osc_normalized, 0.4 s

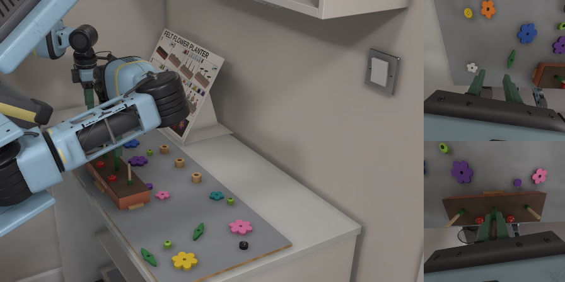R 449 0 108, 0 0 -100, 0 -100 0, 11. L 530 286 132, 0 0 -100, -34 -94 0, 40. Base. Camera -214 -1161 784, 59 68 -44, 76 -65 1

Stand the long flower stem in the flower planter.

[0.002, -0.001, -0.024, 0.000, 0.000, 0.000, 1.00, 0.000, 0.000, 0.000, 0.000, 0.000, 0.000, 0.28, 0.000, 0.000, 0.000]
